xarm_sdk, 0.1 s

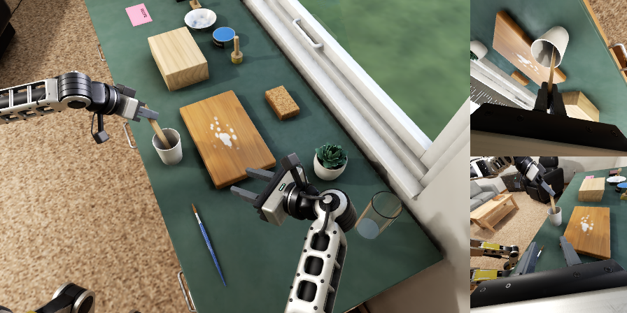R 480 -340 191, 23 87 -44, 97 -26 0, 44. L 602 -43 154, 50 -37 -79, 25 93 -28, 6. Camera 154 -461 829, 50 21 -84, 35 -94 -3
right.set_servo_cartesian([479.5, -340.4, 191.4, -179.7, -64.0, 74.9])
right.set_gripper_position(338)
left.set_servo_cartesian([602.5, -42.8, 153.9, -160.4, 33.6, 176.2])
left.set_gripper_position(50)

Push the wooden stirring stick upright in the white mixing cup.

right.set_servo_cartesian([479.6, -340.5, 191.3, -179.6, -64.0, 74.8])
left.set_servo_cartesian([602.6, -42.8, 152.9, -160.5, 33.6, 176.1])
left.set_gripper_position(29)
